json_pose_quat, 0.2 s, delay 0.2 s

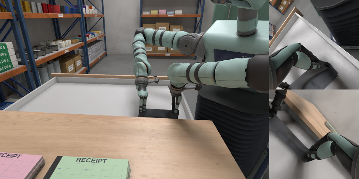R 496 -242 597, 15 15 -98, 70 69 21, 0, tips 13 30 106, 18 41 105, 4 40 105. L 390 -138 598, 18 19 -96, 68 68 26, 0, tips 10 -29 106, 17 -41 105, 4 -43 106. Camera 951 239 993, -59 -70 -41, -77 64 0
{"right": {"position": [0.496, -0.242, 0.597], "rotation": [0.039, 0.383, 0.918, 0.098], "gripper": 0.000, "thumb": [0.013, 0.030, 0.106], "index": [0.018, 0.041, 0.105], "middle": [0.004, 0.040, 0.105]}, "left": {"position": [0.390, -0.138, 0.598], "rotation": [0.049, 0.378, 0.916, 0.123], "gripper": 0.000, "thumb": [0.010, -0.029, 0.106], "index": [0.017, -0.041, 0.105], "middle": [0.004, -0.043, 0.106]}}

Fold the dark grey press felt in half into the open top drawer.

{"right": {"position": [0.469, -0.272, 0.563], "rotation": [0.041, 0.383, 0.918, 0.096], "thumb": [0.013, 0.041, 0.102], "index": [0.017, 0.034, 0.102], "middle": [0.004, 0.038, 0.104]}, "left": {"position": [0.360, -0.166, 0.565], "rotation": [0.045, 0.379, 0.917, 0.114], "thumb": [0.014, -0.043, 0.102], "index": [0.017, -0.035, 0.102], "middle": [0.004, -0.038, 0.103]}}
